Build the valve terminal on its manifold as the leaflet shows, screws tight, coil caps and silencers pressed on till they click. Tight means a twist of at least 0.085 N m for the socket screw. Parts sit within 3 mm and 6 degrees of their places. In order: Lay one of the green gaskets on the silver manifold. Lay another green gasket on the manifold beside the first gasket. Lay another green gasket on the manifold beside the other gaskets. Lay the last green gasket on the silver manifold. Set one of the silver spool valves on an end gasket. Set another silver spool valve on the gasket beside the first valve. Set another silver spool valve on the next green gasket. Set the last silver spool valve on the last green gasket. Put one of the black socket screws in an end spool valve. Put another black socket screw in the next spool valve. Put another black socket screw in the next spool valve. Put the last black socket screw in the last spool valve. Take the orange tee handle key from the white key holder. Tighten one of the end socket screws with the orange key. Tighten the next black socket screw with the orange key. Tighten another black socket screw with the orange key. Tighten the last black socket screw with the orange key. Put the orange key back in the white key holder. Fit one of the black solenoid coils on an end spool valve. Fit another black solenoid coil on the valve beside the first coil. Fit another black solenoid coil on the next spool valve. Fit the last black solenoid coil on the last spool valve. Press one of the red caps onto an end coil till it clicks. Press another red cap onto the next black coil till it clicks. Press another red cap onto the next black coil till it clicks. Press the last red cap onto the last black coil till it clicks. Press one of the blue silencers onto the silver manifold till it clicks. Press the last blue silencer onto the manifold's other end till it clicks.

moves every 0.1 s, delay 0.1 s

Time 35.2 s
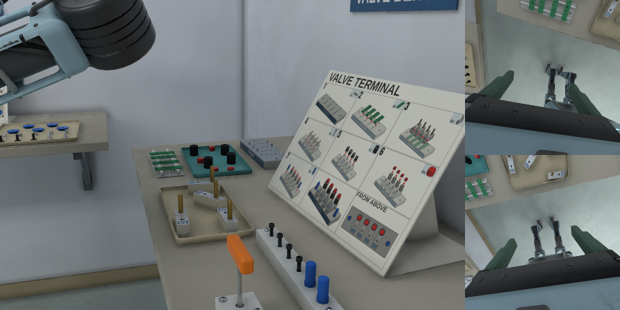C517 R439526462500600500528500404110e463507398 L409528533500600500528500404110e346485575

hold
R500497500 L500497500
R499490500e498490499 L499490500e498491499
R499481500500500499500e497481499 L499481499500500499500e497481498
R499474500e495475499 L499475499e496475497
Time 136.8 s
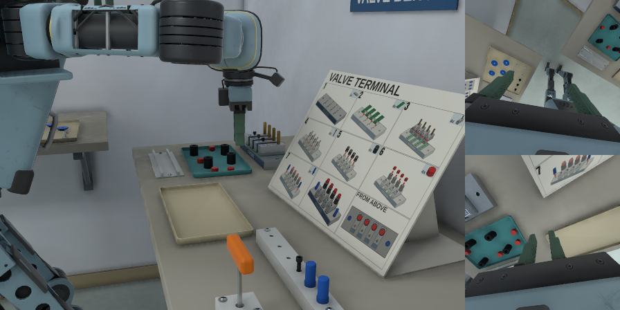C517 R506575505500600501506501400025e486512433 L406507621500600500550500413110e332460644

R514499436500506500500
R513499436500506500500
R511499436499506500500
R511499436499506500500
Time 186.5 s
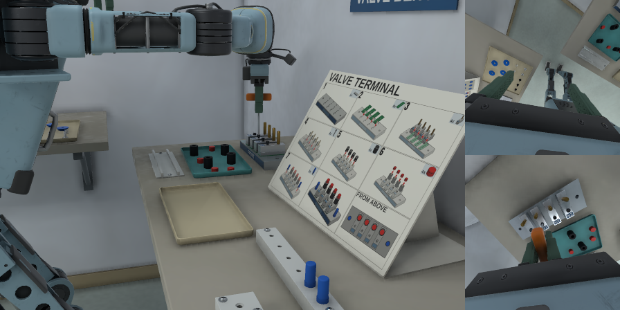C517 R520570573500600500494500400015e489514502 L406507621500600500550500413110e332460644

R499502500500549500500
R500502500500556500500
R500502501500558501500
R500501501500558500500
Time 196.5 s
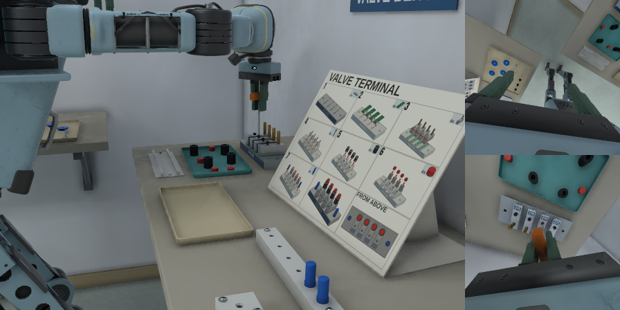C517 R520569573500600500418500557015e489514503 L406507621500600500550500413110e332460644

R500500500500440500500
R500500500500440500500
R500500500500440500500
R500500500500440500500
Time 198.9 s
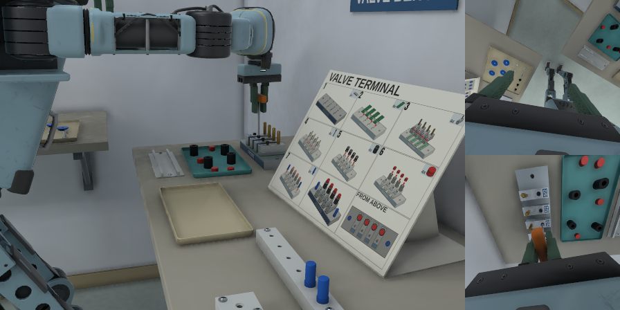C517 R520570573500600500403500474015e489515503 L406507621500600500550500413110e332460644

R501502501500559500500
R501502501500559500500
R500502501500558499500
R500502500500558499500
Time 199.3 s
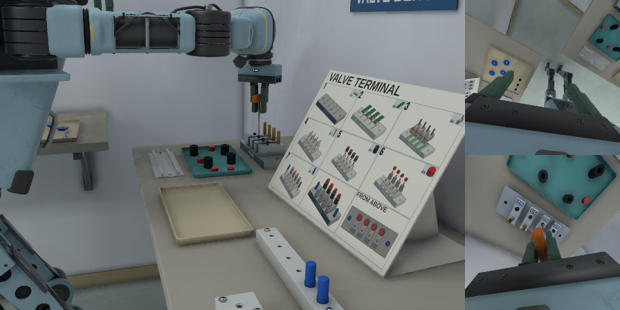C517 R520571573500600500418500558015e489515503 L406507621500600500550500413110e332460644

R501502500500559500500
R501502500501559500500
R501502500500559499500
R501502500500559499500
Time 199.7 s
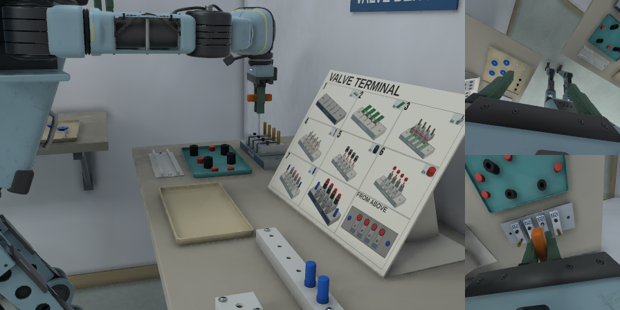C517 R520571573500600500491500600015e489515503 L406507621500600500550500413110e332460644

R501502500500559500500
R501501500500559500500
R500502500500559500500
R500502500500559499500
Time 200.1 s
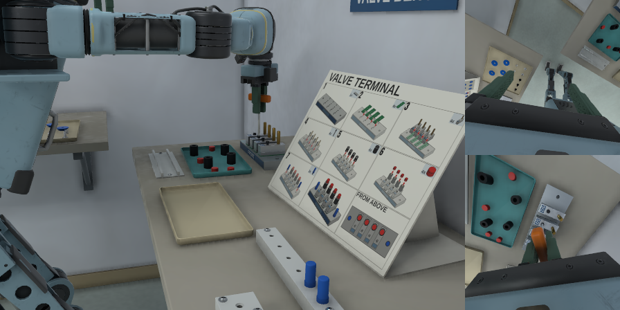C517 R520571573500600500571501571015e489516503 L406507621500600500550500413110e332460644

R500502500500559500500
R500502500500557500500
R500502500500539500500
R500502500500516500500
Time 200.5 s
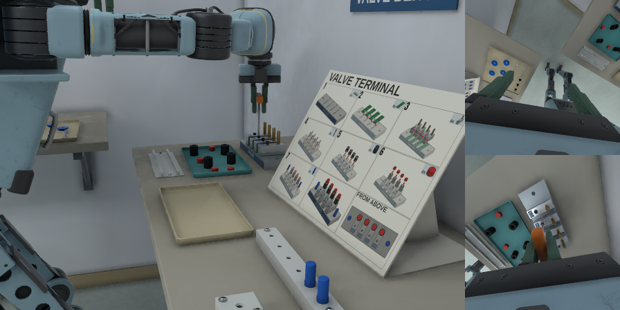C517 R520571573500600500600500495015e489516503 L406507621500600500550500413110e332460644

hold
hold
R500498500
R500495499500496500500
R501495500500476500500
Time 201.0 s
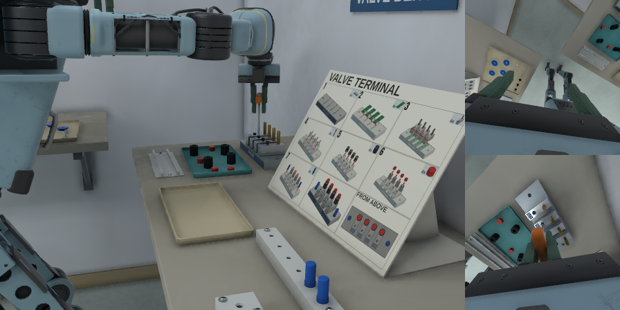C517 R520571573500600500599500489015e489516502 L406507621500600500550500413110e332460644

R501497500500455500500
R500500500500444500500
R500500500500441500500
R500500500500441500500
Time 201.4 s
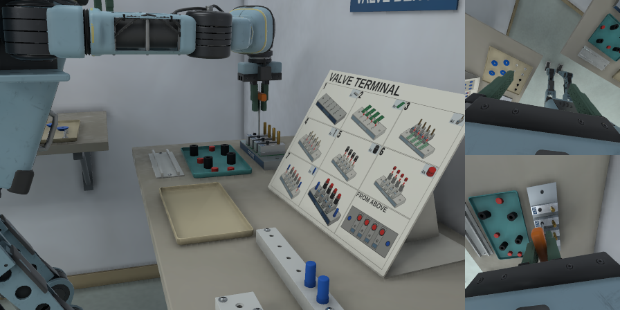C517 R520569573500600500590500543015e489515502 L406507621500600500550500413110e332460644

R500500500500442500500
R500500500500442500500
R500500500500441500500
R500500501500441500500
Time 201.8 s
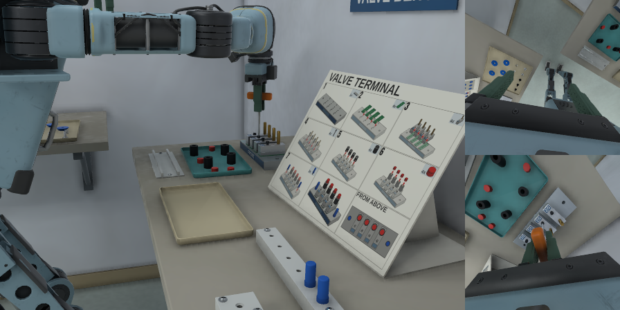C517 R520569573500600500526500597015e489515502 L406507621500600500550500413110e332460644

R501500501500442500500
R501499501500442500500
R500499500500441500500
R499500500500440500500
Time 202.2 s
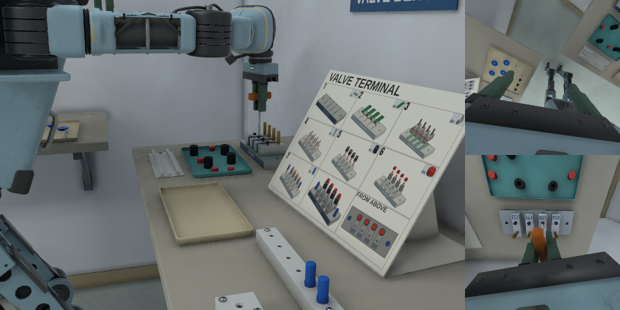C517 R520569573500600500443500582015e489515503 L406507621500600500550500413110e332460644

R500500500500440500500
R500500500500440500500
R500500501500440500500
R500500500500440501500
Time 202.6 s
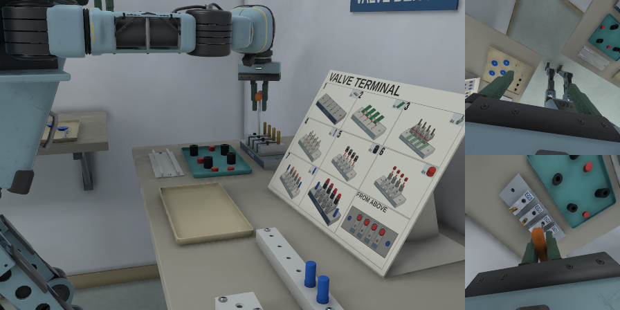C517 R520569573500600500400500508015e489514503 L406507621500600500550500413110e332460644

R500500500500440501500
R500500500500440500500
R499500500500440500500
R500500500500440500500
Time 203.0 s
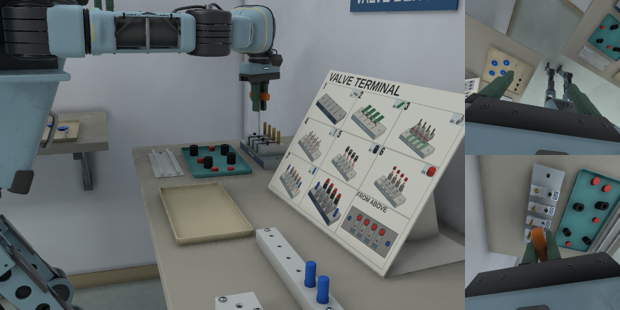C517 R520569573500600500431500427015e489514503 L406507621500600500550500413110e332460644

R500500500500440500500
R500500499500440500500
R500501499500441500500
R500503499500458500500
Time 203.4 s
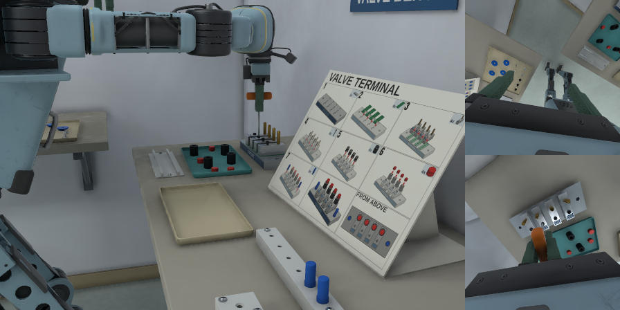C517 R520569573500600500513500401015e489514502 L406507621500600500550500413110e332460644

R500505500500482500500
R500505500500500500500
R500504501500510500500
R500502501500527500500
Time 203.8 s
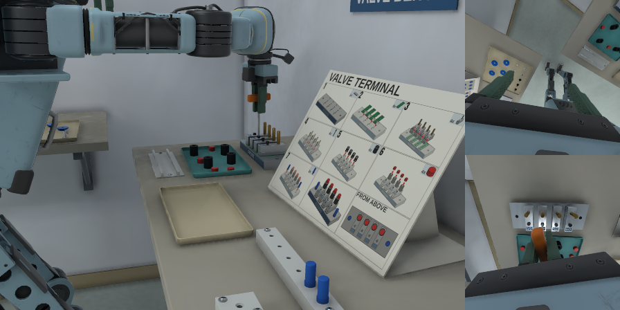C517 R520571573500600500547500412015e489515502 L406507621500600500550500413110e332460644

R500501501500545500500
R501501501500556500500
R501502500500559500500
R501501500500559500500
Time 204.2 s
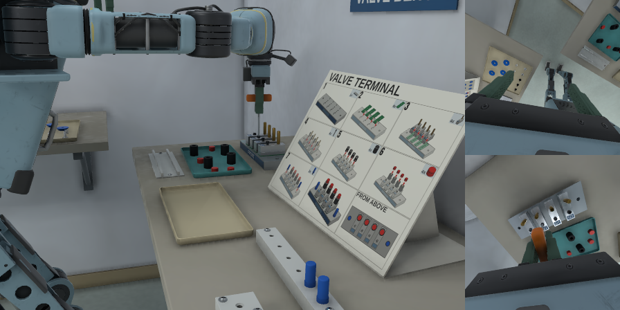C517 R520571573500600500492500400015e489515503 L406507621500600500550500413110e332460644

R501501500500559499500
R501501500500559499500e501497499
R501501500500559499500
R501501500500559499500
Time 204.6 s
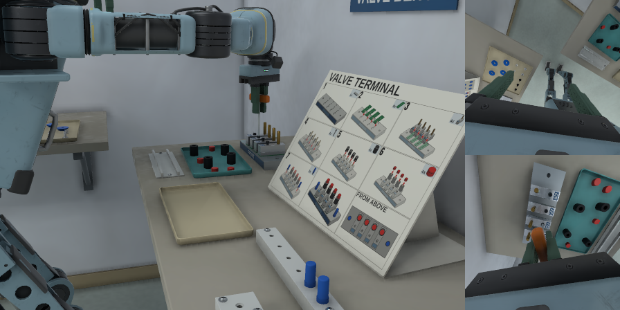C517 R520571573500600500418499443015e489515503 L406507621500600500550500413110e332460644

R501501500500559499500
R501502500500559500500
R501502500500559500500
R500502500500558499500
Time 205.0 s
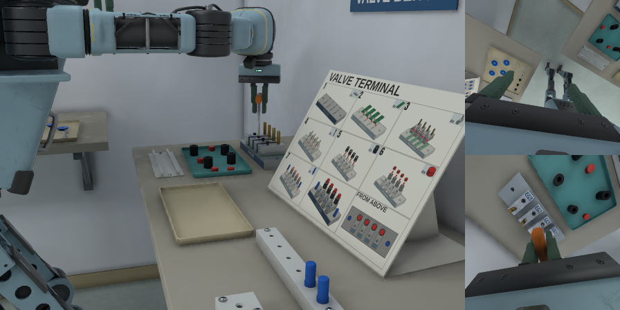C517 R520571573499600500404499526015e489515503 L406507621500600500550500413110e332460644

R500501501500558499500
R501501500500559499500
R501502500500559500500
R501502500500559499500
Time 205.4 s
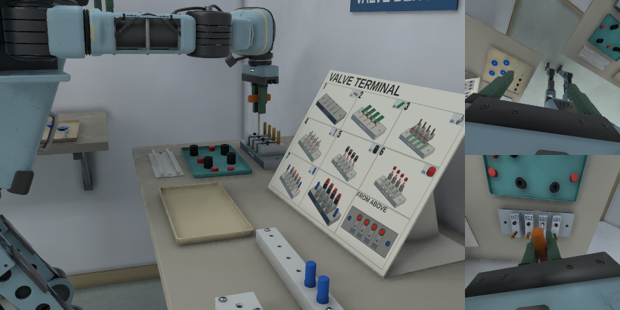C517 R520571573500600500458500591015e489515503 L406507621500600500550500413110e332460644

R501502500500559499500
R501502500500559499500
R501502500500559500500
R501502500500559500500
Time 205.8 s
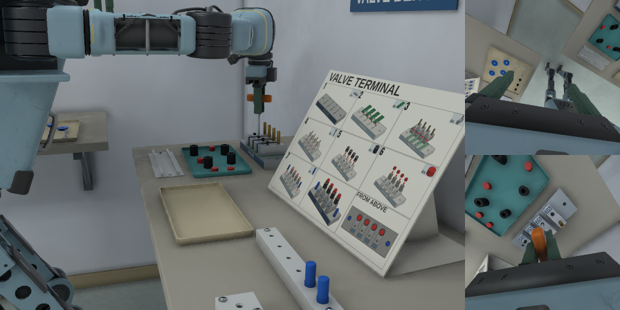C517 R520571573500600500542500591015e489516503 L406507621500600500550500413110e332460644

R500502500500559500500
R500502500500558499500
R500502500500558500500
R500502500500542500500
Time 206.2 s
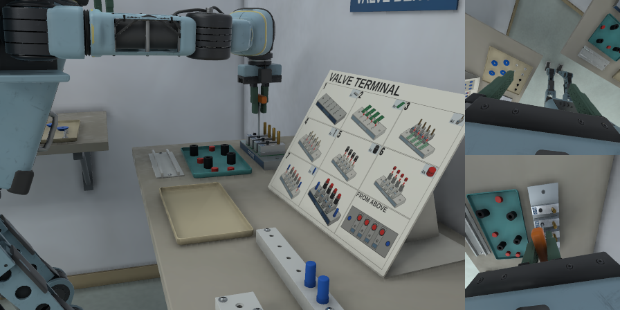C517 R520571573500600500597500526015e489516503 L406507621500600500550500413110e332460644

R500502500500518500500
hold
hold
R501498500
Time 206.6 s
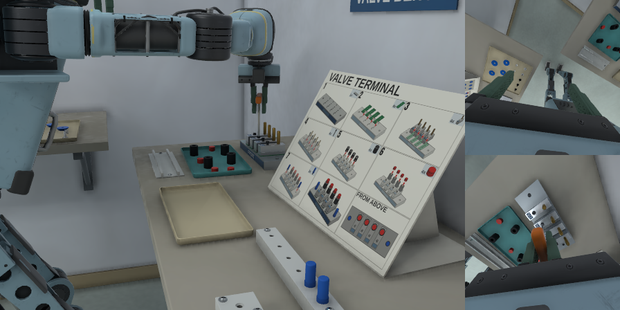C517 R520571573500600500599500488015e489516502 L406507621500600500550500413110e332460644

R501495500500496500500
R501494500500475500500
R500496500500453500500
R499500500500442500500
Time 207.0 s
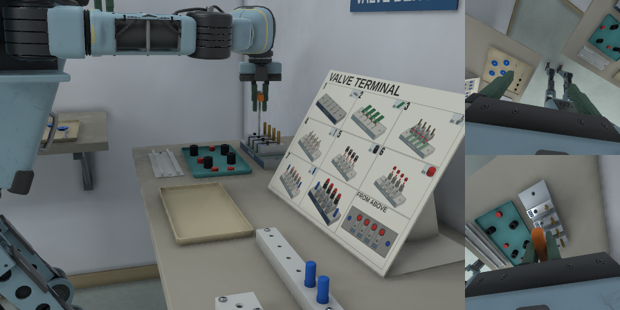C517 R520569573500600500599500513015e489516503 L406507621500600500550500413110e332460644

R500501500500440500500
R500501500500440500500
R500500500500440500500
R500500500500440500500
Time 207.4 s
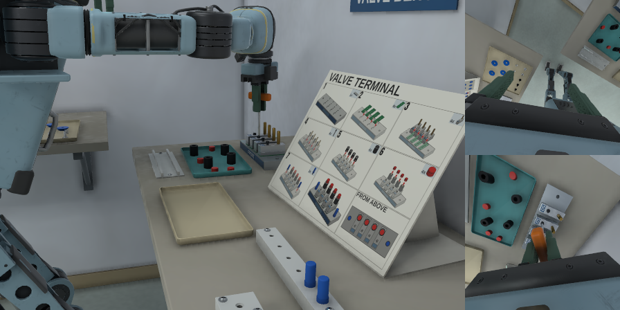C517 R520570573500600500553500585015e489515503 L406507621500600500550500413110e332460644

R500500500500440500500
R500500500501440500500
R500499500501440500500
R500500500500440500500
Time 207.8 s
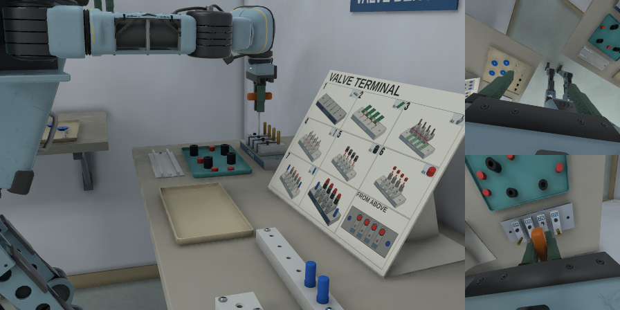C517 R520569573500600500467500594015e489515502 L406507621500600500550500413110e332460644

R500500501500440500500
R500500501500440500500
R500500500500440500500
R500500500500440500500
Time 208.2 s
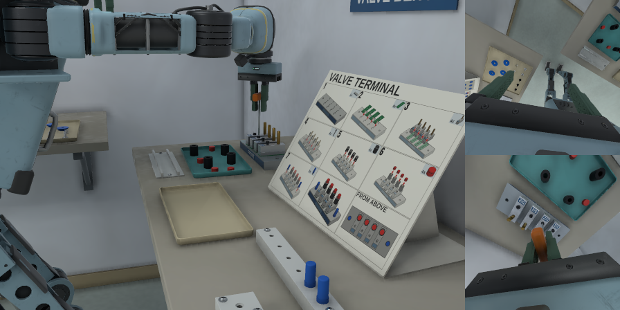C517 R520569573500600500406500534015e489515502 L406507621500600500550500413110e332460644

R500499500500440500500
R500499500500440500500
R500500500500440500500
R500500500500440500500
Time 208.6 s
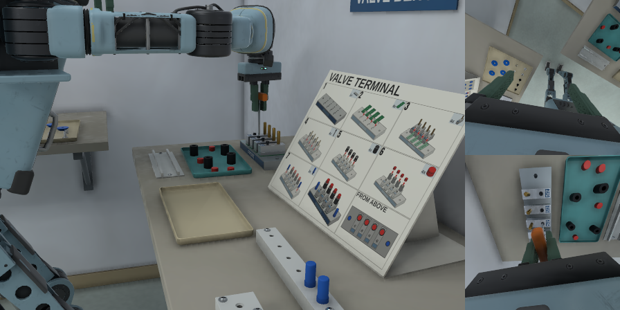C517 R520569573500600500415500448015e489515502 L406507621500600500550500413110e332460644

R500500500500440500500
R500500500500440500500
R500500500500440500500
R500500500500440500500
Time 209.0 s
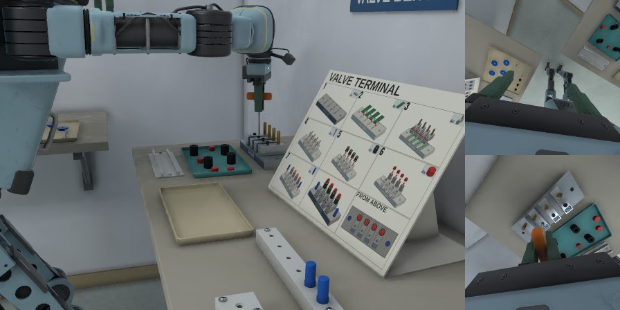C517 R520569573500600500487500401015e489515502 L406507621500600500550500413110e332460644

R500501499500444500500
R499503499500465500500
R499506500
R499505500499504500500
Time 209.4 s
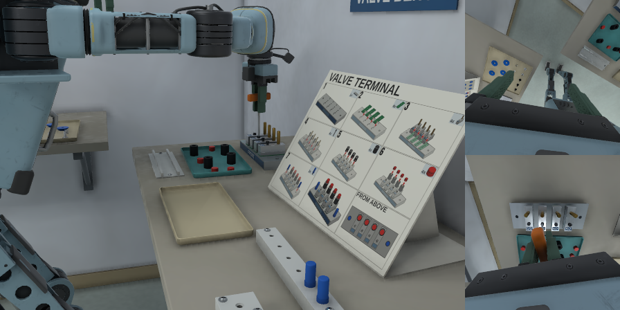C517 R520570573500600500549500413015e489515502 L406507621500600500550500413110e332460644

R500502500500514500500
R500501500500531500500
R500501500500546500500
R500501501500553500500
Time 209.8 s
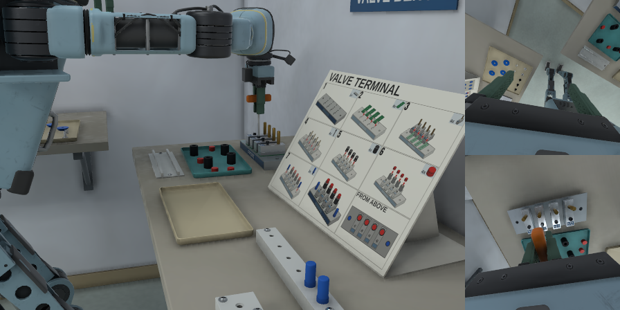C517 R520571573500600500518500402015e489515502 L406507621500600500550500413110e332460644

R501501501500555500500
R501501500500556500500
R501501500500556500500e500498499
R501501501500555500500
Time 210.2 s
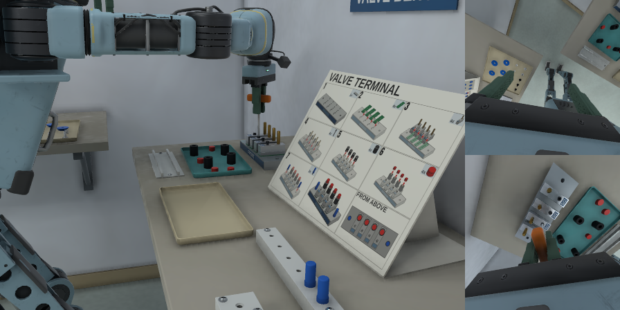C517 R520571573500600500441500419015e489516503 L406507621500600500550500413110e332460644

R501501501500555499500
R501501501500555499500
R501502500500555499500
R501502500500555500500
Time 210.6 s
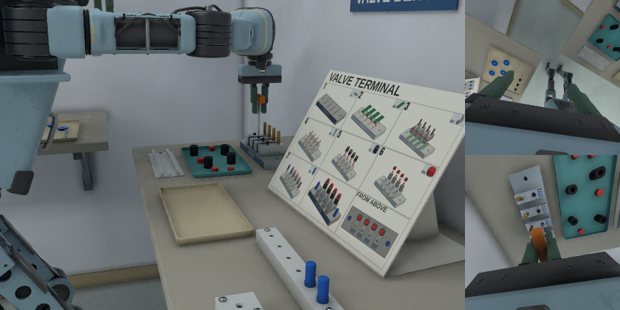C517 R520571573500600499401499488015e489515503 L406507621500600500550500413110e332460644

R500502500500556499500
R500502500500556499500
R501502500500555499500
R501502500501555500500
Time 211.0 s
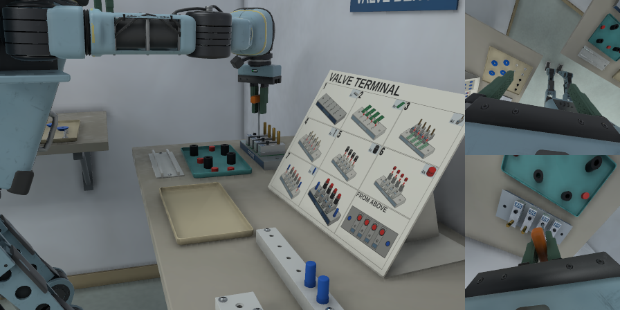C517 R520571573500600500424500565015e489515503 L406507621500600500550500413110e332460644

R501502500500555500500
R501502500500555500500
R501502500500555499500
R500502500500556499500
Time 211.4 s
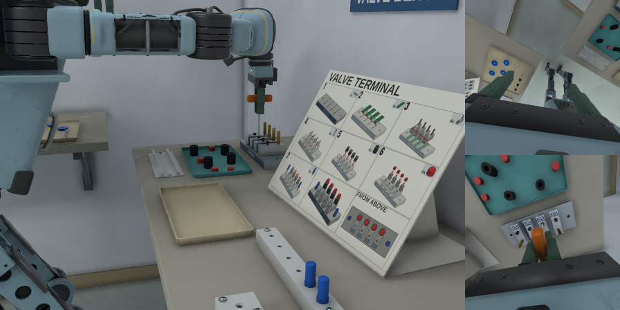C517 R520571573499600500495500600015e489516503 L406507621500600500550500413110e332460644

R500502500500556500500
R500502500500555500500
R500502500500555500500
R500502500500555500500
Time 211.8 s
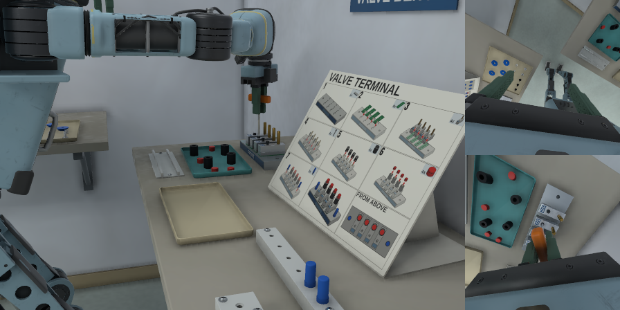C517 R520571573500600500570500572015e489516503 L406507621500600500550500413110e332460644

R500502500500554500500
R501501500500547500500
R501501500500536500500
R501501500500521500500
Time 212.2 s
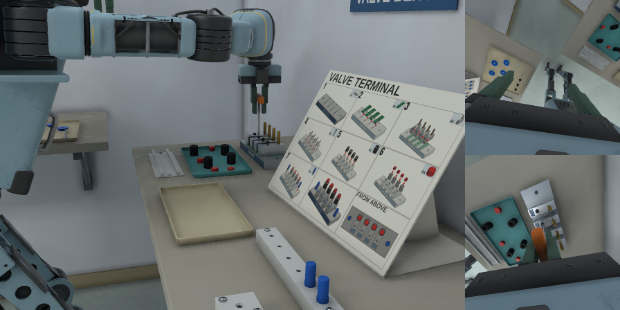C517 R520571573500600500600500507015e489517503 L406507621500600500550500413110e332460644

hold
hold
hold
R501501499500497500500
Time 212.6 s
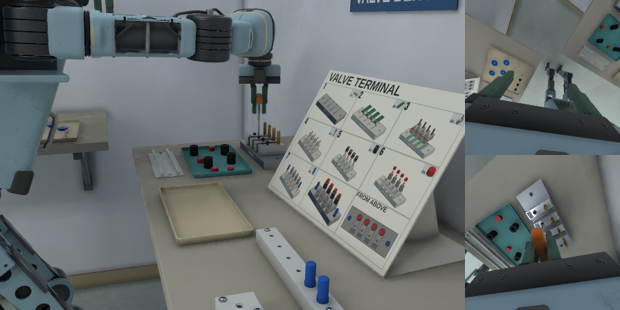C517 R520571573500600500600500495015e489517503 L406507621500600500550500413110e332460644

R501500499500494500500
R501495499500494500500
R501491499500493500500
R501491498500476499500
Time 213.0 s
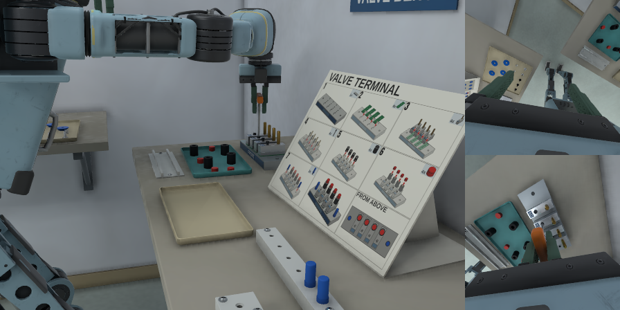C517 R520570573499600500600501502015e489517502 L406507621500600500550500413110e332460644

R500495497500455499500
R501498496500445500500
R501499495500443501500
R501499495500442500500
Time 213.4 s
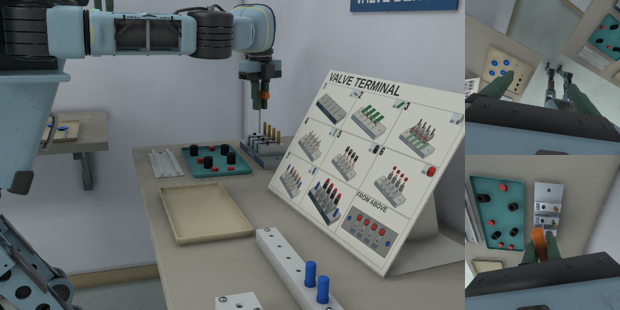C517 R521568571500600500578500562015e490515501 L406507621500600500550500413110e332460644

R501499495500442500500
R501499495500443500500
R501500495500443500500
R502500496500443500500
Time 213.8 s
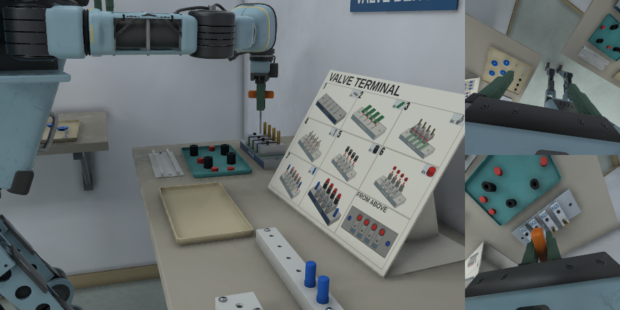C517 R521568569500600500505500600015e491515499 L406507621500600500550500413110e332460644

R501500496500442500500
R501499495500442500500
R501499494500443500500e502496494
R501500495500443500500e502496496
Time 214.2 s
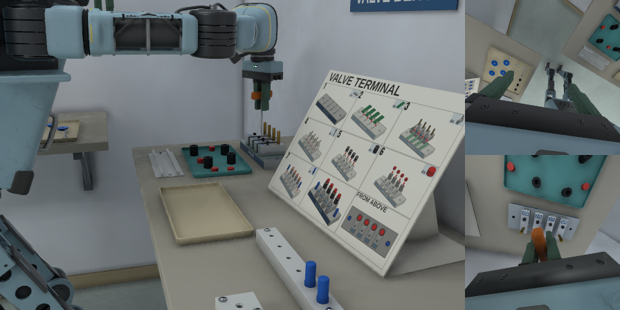C517 R521568567500600500428500569015e491515496 L406507621500600500550500413110e332460644

R501500495500442500500
R501500495500442501500
R501499495500443501500
R501500496500443500500
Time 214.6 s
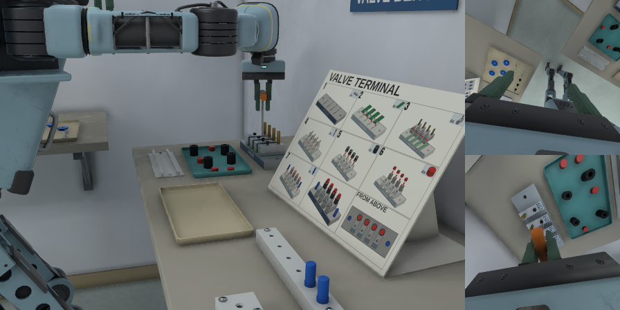C517 R522567565500600500400500491015e492514494 L406507621500600500550500413110e332460644

R500500497500442500500
R500500499500442500500
R500500500500443500500
R500500500500443500500
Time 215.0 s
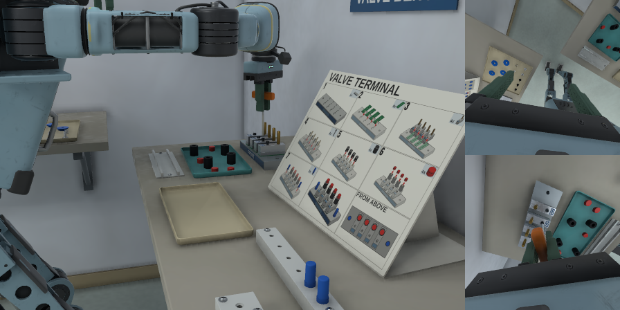C517 R522567564500600500442500419015e492514493 L406507621500600500550500413110e332460644

R500500500500446500500
R500500500500466500500
R500500500500488500500
hold
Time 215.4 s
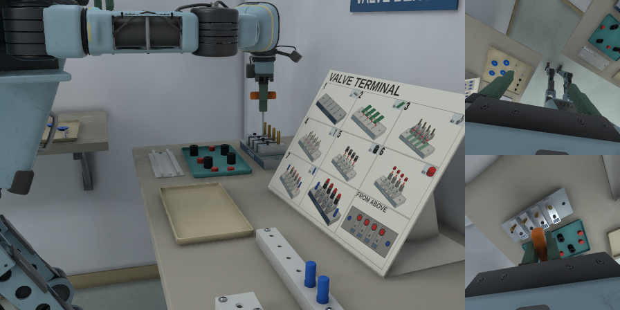C517 R522567564500600500499500400015e492514493 L406507621500600500550500413110e332460644

R500500500500500500500
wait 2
R500502499
R500503499
R501504500
R501504501
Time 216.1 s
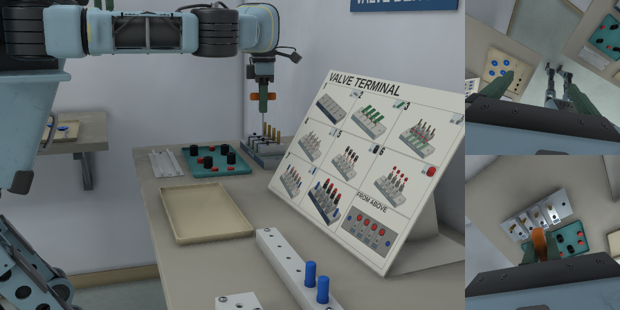C517 R522568564500600500500500400015e493514492 L406507621500600500550500413110e332460644

R500505501
R500505500
R500504500500505500500
R500502500500514500500
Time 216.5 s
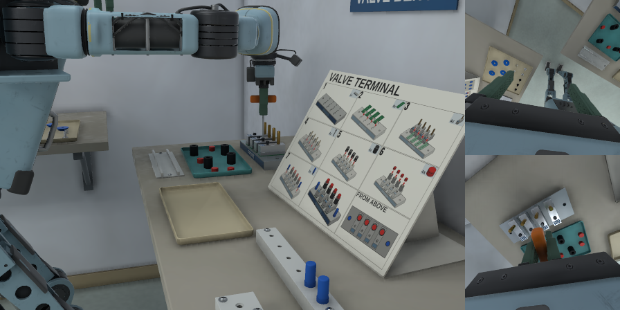C517 R522570564500600500500500400015e492515493 L406507621500600500550500413110e332460644

R500502500500532500500
R500502500500548500500
R500502500500556500500
R500502500500558500500
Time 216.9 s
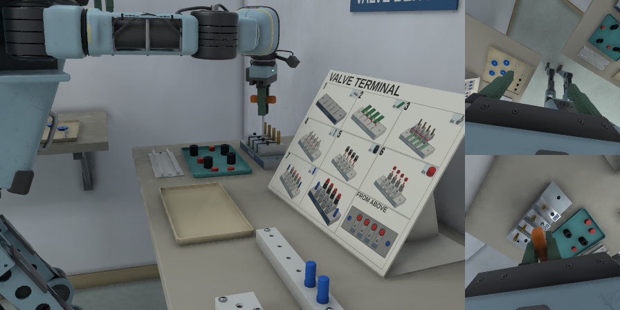C517 R522570564500600500458500409015e492515493 L406507621500600500550500413110e332460644

R500502500500559500500
R500502500500559500500
R500502500500558500500e500498501
R501502500500558500500
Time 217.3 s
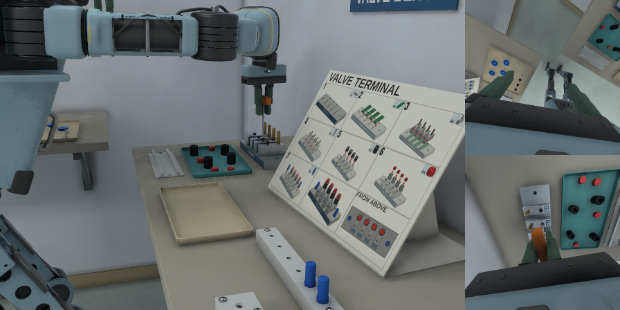C517 R522570564500600500404500473015e492516493 L406507621500600500550500413110e332460644

R501502500500558500500
R501502499500558500500
R501502499500558500500
R501502499500558500500
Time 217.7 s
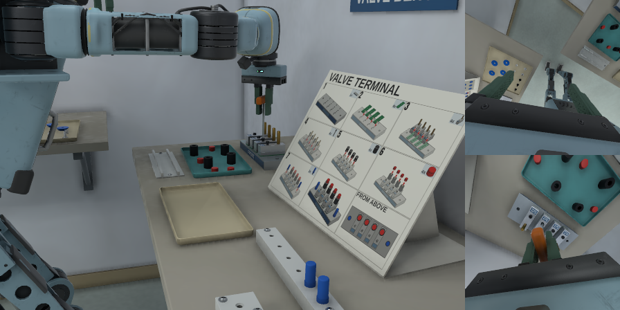C517 R522570564500600500416500555015e492515493 L406507621500600500550500413110e332460644

R500502500499558500500
R500502500499558500500
R500502499500558500500
R500502499500558500500
